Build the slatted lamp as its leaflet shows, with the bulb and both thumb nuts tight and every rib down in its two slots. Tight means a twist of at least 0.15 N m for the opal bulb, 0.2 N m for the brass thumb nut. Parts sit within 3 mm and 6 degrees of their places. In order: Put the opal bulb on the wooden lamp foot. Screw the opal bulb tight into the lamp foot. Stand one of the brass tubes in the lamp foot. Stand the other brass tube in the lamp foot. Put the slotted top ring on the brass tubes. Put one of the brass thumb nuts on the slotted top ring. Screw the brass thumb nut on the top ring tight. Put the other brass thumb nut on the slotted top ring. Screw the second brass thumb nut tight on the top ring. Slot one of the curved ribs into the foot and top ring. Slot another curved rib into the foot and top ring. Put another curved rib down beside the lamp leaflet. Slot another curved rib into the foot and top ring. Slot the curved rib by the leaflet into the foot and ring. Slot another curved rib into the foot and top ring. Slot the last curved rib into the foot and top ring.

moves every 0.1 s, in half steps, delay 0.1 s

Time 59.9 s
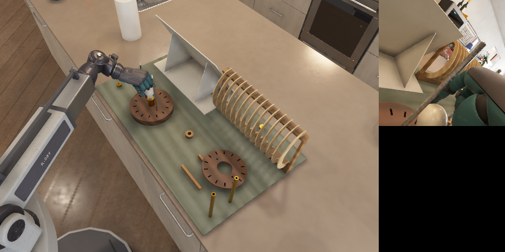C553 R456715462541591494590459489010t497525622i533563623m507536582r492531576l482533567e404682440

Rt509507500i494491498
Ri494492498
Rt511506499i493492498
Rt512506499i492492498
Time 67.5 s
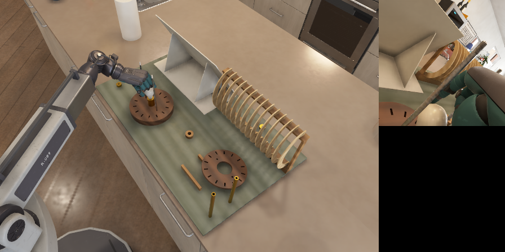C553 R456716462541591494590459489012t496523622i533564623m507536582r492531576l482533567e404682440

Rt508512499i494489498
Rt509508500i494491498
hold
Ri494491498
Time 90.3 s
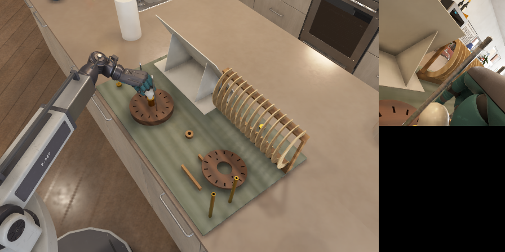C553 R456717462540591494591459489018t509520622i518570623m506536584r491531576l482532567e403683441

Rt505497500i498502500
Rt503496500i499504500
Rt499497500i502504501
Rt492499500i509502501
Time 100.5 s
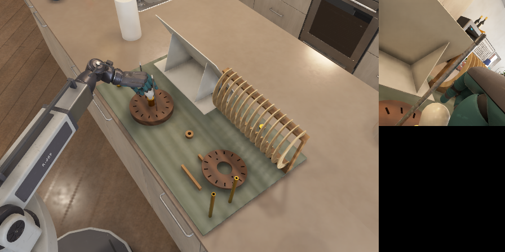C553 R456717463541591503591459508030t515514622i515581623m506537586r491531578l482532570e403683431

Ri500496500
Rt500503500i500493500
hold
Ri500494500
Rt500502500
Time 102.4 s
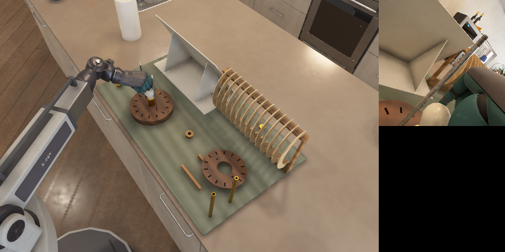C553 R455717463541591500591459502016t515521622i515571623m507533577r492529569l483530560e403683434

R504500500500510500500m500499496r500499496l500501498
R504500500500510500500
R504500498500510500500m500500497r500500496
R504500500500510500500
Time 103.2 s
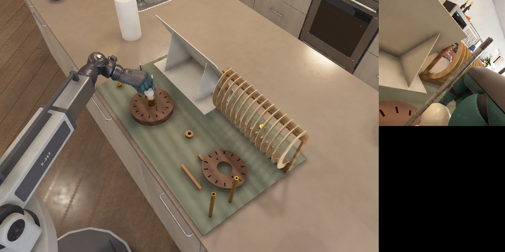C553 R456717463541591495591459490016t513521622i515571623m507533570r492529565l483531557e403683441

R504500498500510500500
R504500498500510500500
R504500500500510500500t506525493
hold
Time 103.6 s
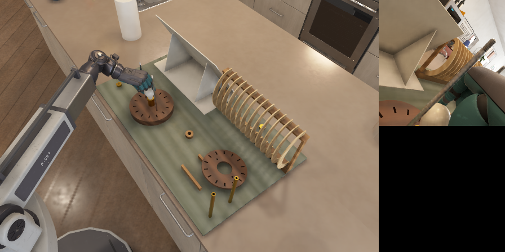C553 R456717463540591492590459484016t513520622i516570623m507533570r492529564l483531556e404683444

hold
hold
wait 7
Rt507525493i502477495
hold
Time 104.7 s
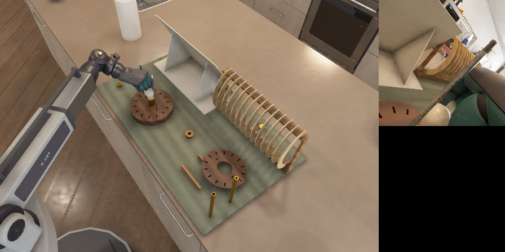C553 R456717463540591492590459483016t513520622i515570623m507533570r492529564l483531556e404683444

hold
hold
hold
R502500498500504500500
R502500498500508500500
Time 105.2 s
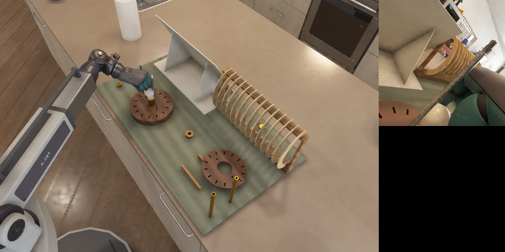C553 R456717463540591492590459483016t514520622i515570623m507533570r492529564l483531556e404683444

R504500498500508500500
R502500498500508500500
hold
hold
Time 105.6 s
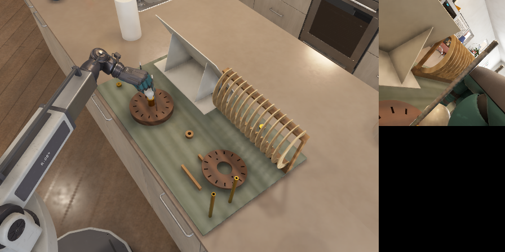C553 R456717463540591489589459479016t515520622i515570623m507533570r492529564l483531556e404683446

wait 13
Rt503516496i502486497
Rt500503500i500498500r500500499
Rt500499500i500501500r500500501
Rr499500500
Rt500499500i500500499r500500499
Rt500499500i500501500r500500499
Rt500496500i500504500
Rt500493499i500509499m500501505r500500503l500500502
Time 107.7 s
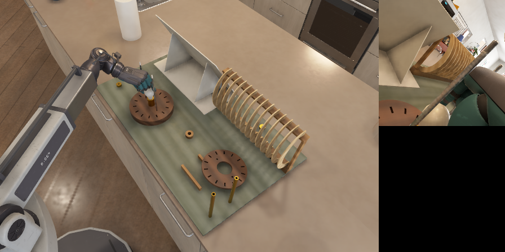C553 R456717463540591489588459478021t514517622i515574623m507533570r492529565l484531557e404683447

Rt500494500i500508500m500501510r500499506l499500508
Rt500498500i500505500m500500510r499502509l499500507
Rt500501500m500502509r499502507l499501509
Rr499501504l500501506
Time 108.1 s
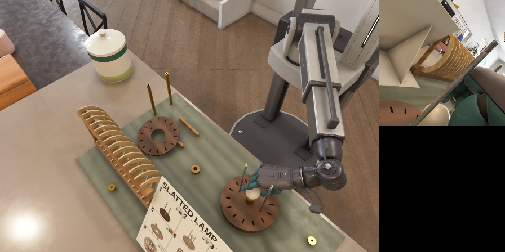C554 R542708336459591507410459514030t514513622i515582623m507534582r492530574l482531566e592674357

Ri500499500m499503505r500501503l500501502
Rm499501503r500501503l500501502
Rm500501503l500501502
R496500500500496500500l500501504
R496500500500488500500
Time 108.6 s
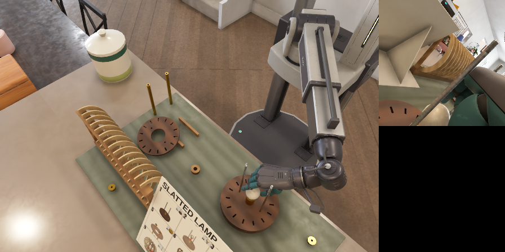C554 R542708336459591507410459513030t515514622i515581623m506536586r492531578l482532568e592674358

R496500500500478500500
R498500502500474500500
R498500504500472500500
R498500502500472500500
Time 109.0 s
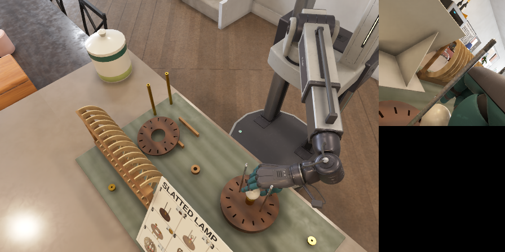C554 R542708336459591501409459499030t515514622i515581623m507536586r492531578l482532570e592674365

R498500502498476500500
R498500502498482500500
R496500504500486500500
hold
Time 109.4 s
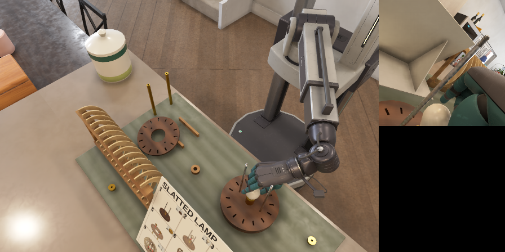C554 R542708336459591494410459484030t515514622i515581623m507536586r492531578l482532570e591675372

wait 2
Rt500502500i500499500
Rt500504500i500497500
hold
R498500500t500503500i500497500
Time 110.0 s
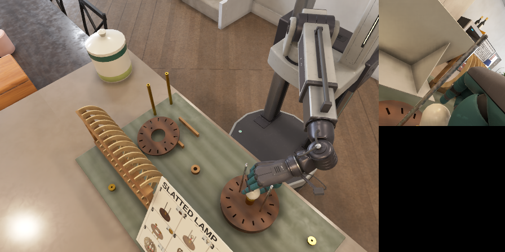C554 R542708336459591494411459483025t515517622i515578623m507536586r492531578l482532570e591675372

hold
Ri500497500
Rt500502500
Rt500498500i500494500
Ri500493500
Ri500493500
Ri500495500
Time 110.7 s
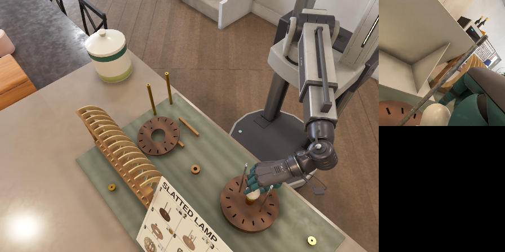C554 R542708336459591494411459483023t514516622i515572623m507536586r492531578l482532570e591675372

Rt501508499i501491499r500500499l501500500
Rt502519496i503480496m500499496r500499496l501499497
Rt503530491i505469491m500498496l501499496
Rt503532489i506465488m500498496r500499496l501499496
Rt503533489i505464488m500498496r500499496l502499496
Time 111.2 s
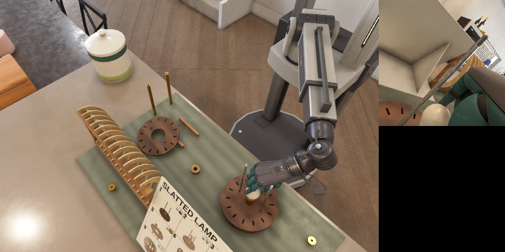C554 R542708336459591494411459483018t515519622i517569623m507535583r492530575l483531567e591675372

Ri505464487m500498496r500499496l502500496
Rm500499496r500499496l501500496
Rm500499496r500499496l501499496
R498500500500502500500m500499496r500499496l500499496
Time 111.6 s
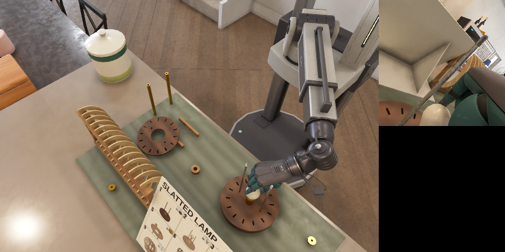C554 R542708336459591494411459483017t515519622i515569623m507533578r492529571l484531561e591675372

R498500500500506500500m500499496r500499496l500500497
R498500500500508500500m500499496r500499496
R498500502500508500500m500499496r500500496l500501498
R498500502500510500500
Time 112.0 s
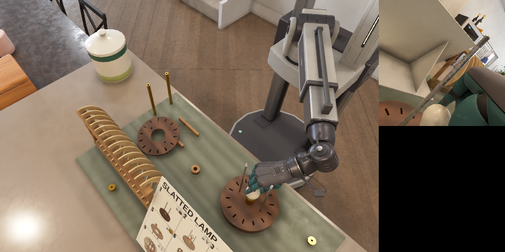C554 R542708336459591495410459487016t513519622i515569623m507532573r492528567l483531558e591674370

R498500502500510500500t505533489m500500497r500500497
R500500502500510500500
R500500502500510500500
R498500502500510500500
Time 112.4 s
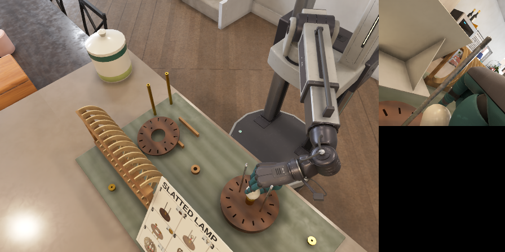C554 R542708336459591498409459493016t512519622i515569623m507532571r492528565l483531556e592674367

R498500504500508500500t508533489m500501499r500501498
R500500504500506500500
hold
R500500504500504498500
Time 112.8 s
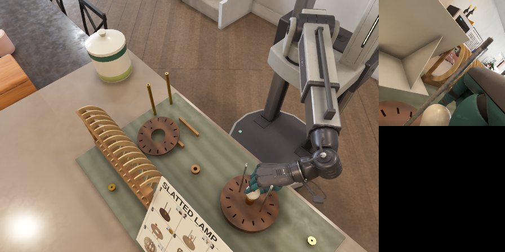C554 R542708336458591500409458496016t512519622i516569623m507533570r492529564l483531556e592674365

R500500504500506498500
R498500502500506500500
Rt509533489
R500500504498504500500
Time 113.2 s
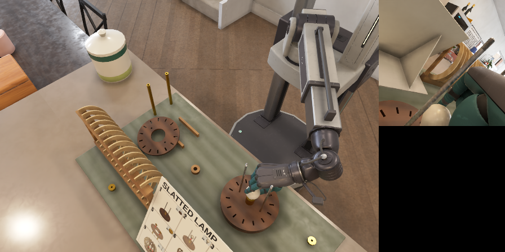C554 R542708336459591501409459498016t512519622i516569623m507533570r492529564l483531556e592674364

R498500504498506500500
R498500502500506500500
hold
R498500502500504500500
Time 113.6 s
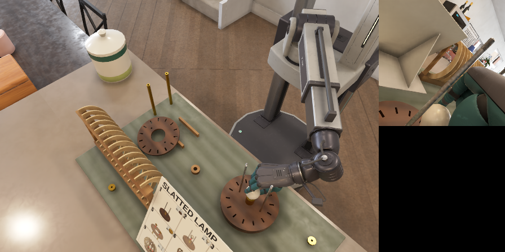C554 R542708336459591502409459500016t513519622i516568623m507533570r492529564l483531556e592674363

R498500502500506500500t509533488i505465488
hold
R498500502498504500500
R498500502498504500500
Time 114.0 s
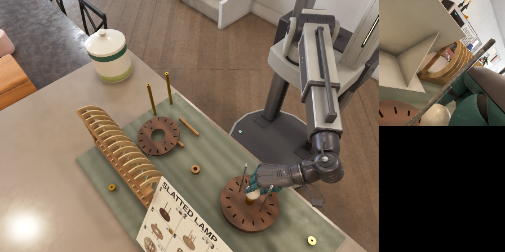C554 R542708336459591502409459503016t513519622i517569623m507533570r492529564l483531556e592674362

R498500500500506500500t510533488
R498500500500506500500
R498500500500508500500
R498502500500508500500
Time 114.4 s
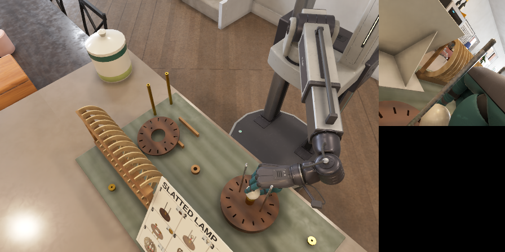C554 R542708336459591504409458506016t513519622i517569623m507533570r492529564l483531556e592674361

R498500500500500500500t511534488
hold
hold
hold
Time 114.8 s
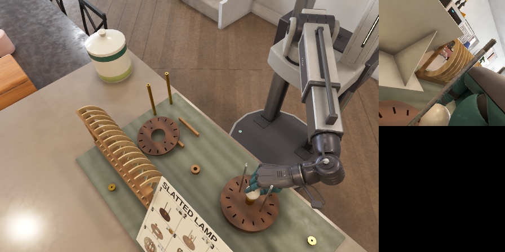C554 R542708336459591504409458505016t513519622i517569623m507533570r492529564l483531556e592675361

Rt512534488i504465488
Rt511531490i503467489
Rt505514497i500485497r500500499
Rt499500500i501500500r500500499
Rt500499500i501501500r499500500
Rt500499500r499500500
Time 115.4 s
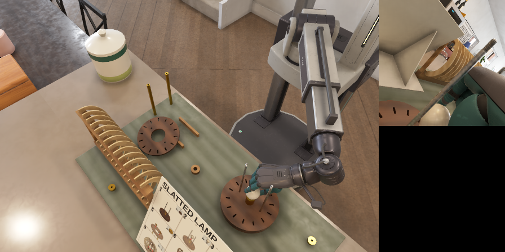C554 R542708336459591504409458505019t513518622i516570623m507533570r492529564l483531556e592674361

Ri501500500r500500499
Rt500499500i500501500r501500500
Rt501495500i500506500m500500503r500500502l500500502
Rt502493500i499510500m500501508r500499505l500499505
Rt501493500i498511500m500502509r499501509l499500507
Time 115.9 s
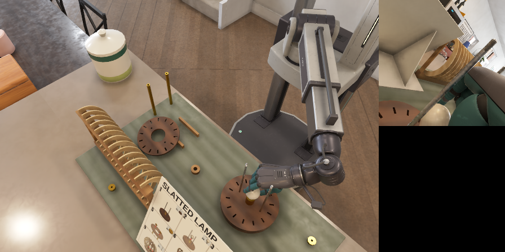C554 R542708336459591504409458506029t514512622i517579623m507533575r492528568l483531559e592675361

Rt501496500m499502509l499501510
Rt501500500m499502508r499502507l500501508
Ri499501500m499502507r499502505l500501506
Rm500501503l500501502
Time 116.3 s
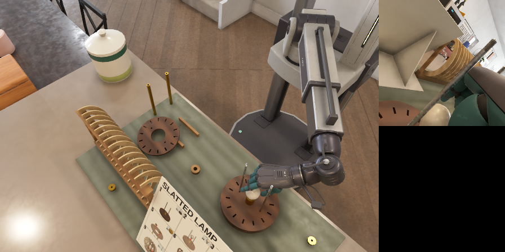C554 R542708336459591504409458506034t515511622i515584623m506536585r491531577l482532569e592675361

Rm500501503l500501502
Rl500501502
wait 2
R502490502
R510476501
R522466506500498500500
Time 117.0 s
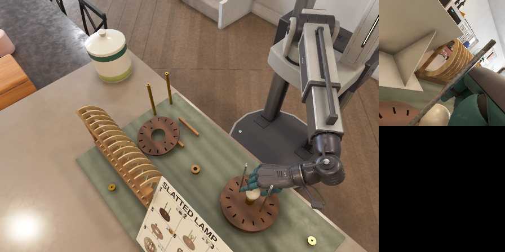C554 R542707336459591504409458506034t515511622i515584623m506536587r491531578l482532570e593673361

R531462515500496500500
R540462528500496500500
R545466536500494500500
R545470536502492500500
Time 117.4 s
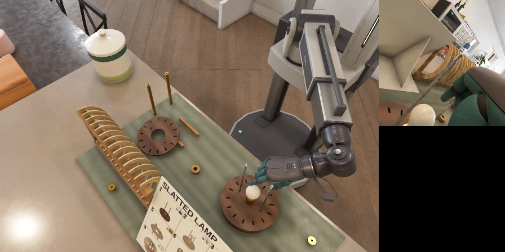C554 R551698341458591502409458503034t515511622i515584623m506536587r491531578l482532570e600666367

R537470531502492498500
R522468524500492496500
R505468516501492494500
R491466515501490492500
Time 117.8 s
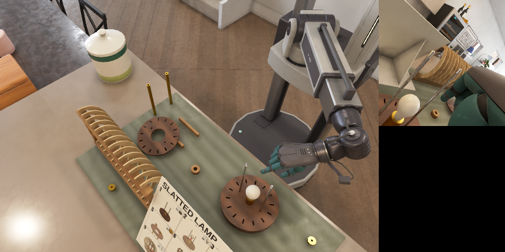C554 R557693346459591500409460498034t515511622i515584623m506536587r491531578l482532570e604660375

R482466520501488490500
R473464530501488488500
R469464533501488488500
R460466541501488488500
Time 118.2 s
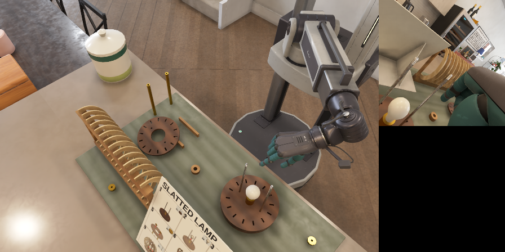C554 R553685351468595498406467489034t515511622i515584623m506536587r491531578l482532570e599652383

R456466546501486490500
R451464552499488490500
R451464556499488490500
R455470550501490492500
